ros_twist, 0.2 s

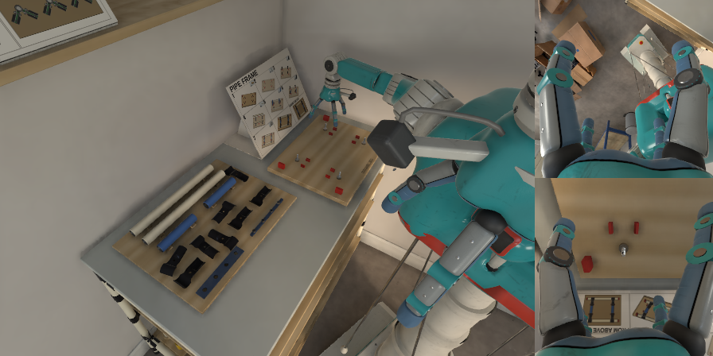R -231 -749 900, 0 0 -100, 91 -42 0, 126, tips 0 -73 123, 91 0 112, 0 72 124, -92 0 112. L 417 -16 1393, 0 0 -100, 0 -100 0, 126, tips 0 73 123, 73 0 123, 0 -73 123, -73 0 123. Base. Camera 627 -1 1616, -43 -58 -70, -81 59 0

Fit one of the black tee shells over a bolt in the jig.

right_twist: {linear: {x: 0.062, y: 0.023, z: 0.002}, angular: {x: 0.00, y: 0.00, z: 0.04}}
right_gripper: {position: 0.114}
right_thumb: {thumb_x: 0.000, thumb_y: 0.068, thumb_z: 0.002}
right_index: {index_x: 0.007, index_y: 0.000, index_z: -0.008}
right_middle: {middle_x: 0.000, middle_y: -0.060, middle_z: -0.003}
right_ring: {ring_x: 0.000, ring_y: 0.000, ring_z: 0.000}
left_twist: {linear: {x: 0.000, y: 0.000, z: 0.000}, angular: {x: 0.00, y: 0.00, z: 0.00}}
left_gripper: {position: 0.126}
left_thumb: {thumb_x: 0.000, thumb_y: 0.000, thumb_z: 0.000}
left_index: {index_x: 0.000, index_y: 0.000, index_z: 0.000}
left_middle: {middle_x: 0.000, middle_y: 0.000, middle_z: 0.000}
left_ring: {ring_x: 0.000, ring_y: 0.000, ring_z: 0.000}
cmd_vel: {linear: {x: 0.000, y: 0.000}, angular: {z: 0.00}}
